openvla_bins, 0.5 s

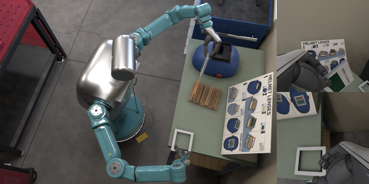R 213 302 1279, -19 -54 82, 62 58 52, 30, tips 15 24 124, 21 69 125, 4 69 125. L 362 -194 1260, -26 90 35, -92 -35 21, 2, tips 16 -37 124, 21 -55 125, 5 -54 124. Base. Camera 2244, -6 -40 -91

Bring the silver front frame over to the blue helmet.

116 158 122 180 110 174 80 128 128 128 128 128 128 128 128 128 128 128 128 128 128 128 0 128 128 128 128 128 128 128 128 128 128 128 128
